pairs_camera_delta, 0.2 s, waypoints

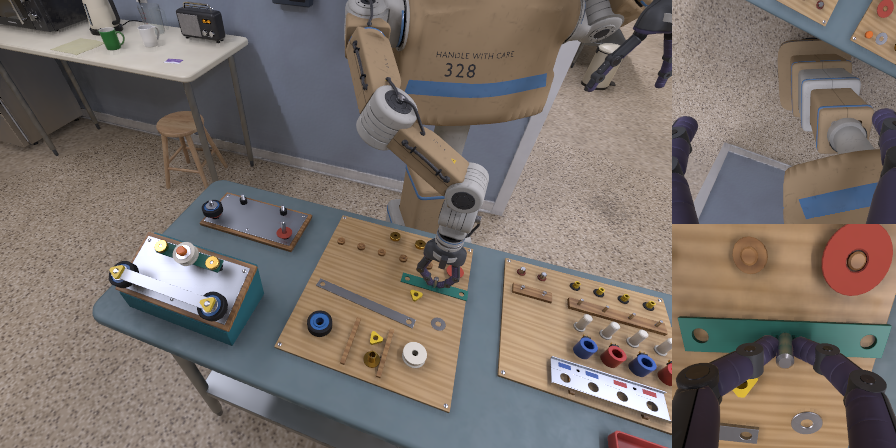R 247 144 903, 0 70 71, 94 25 -24, 7, tips 0 -11 146, 0 12 147. L 575 -279 717, 0 70 71, -99 8 -8, 126, tips 0 75 146, 0 -74 147. Base. Camera 1653, 0 -70 -71

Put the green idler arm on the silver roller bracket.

R: position x=+0 y=-5 z=-6 grip=-7 thumb thumb_x=+0 thumb_y=+6 thumb_z=-2 index index_x=+0 index_y=-9 index_z=-3
